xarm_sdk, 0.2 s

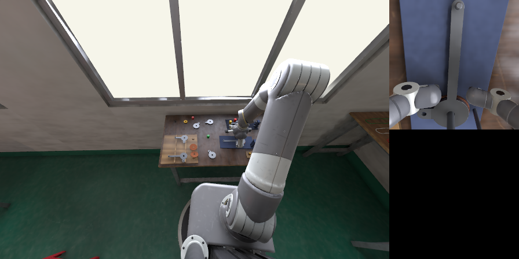R 541 -92 782, 6 -6 -100, 99 10 5, 28, tips 0 -27 158, 30 124 157, 0 24 160, -30 121 160. Base. Camera 13 164 1596, 59 6 -81, 10 -100 0
arm.set_servo_cartesian([540.8, -91.9, 781.6, 177.1, 4.0, 95.4])
arm.set_gripper_position(156)
arm.move_thumb(0.0, -27.0, 157.6)
arm.move_index(30.3, 124.0, 157.3)
arm.move_middle(0.0, 24.2, 160.3)
arm.move_ring(-30.3, 121.1, 160.3)
base.move(0.0, 0.0, 0.0)

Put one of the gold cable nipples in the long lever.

arm.move_thumb(0.0, -26.4, 157.6)
arm.move_index(30.3, 124.3, 157.0)
arm.move_middle(0.0, 24.3, 160.2)
arm.move_ring(-30.3, 126.1, 156.2)
base.move(0.2, 0.0, 0.0)
